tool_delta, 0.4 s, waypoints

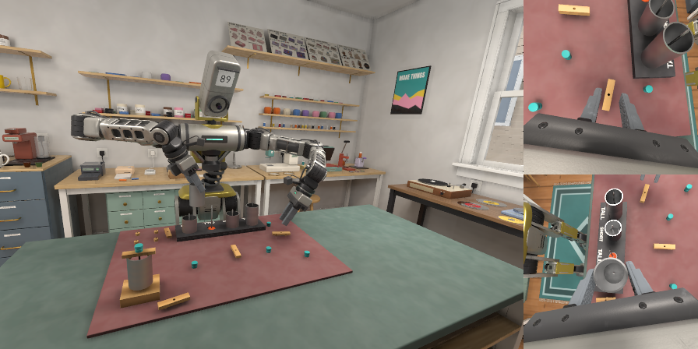R -209 235 799, 40 87 30, 61 -1 -79, 52. L 105 354 832, -49 87 -8, -15 0 99, 32. Base. Camera 1269, 1 22 98, 100 -6 0

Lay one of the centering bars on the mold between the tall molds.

R545500537500500500494 L500500500
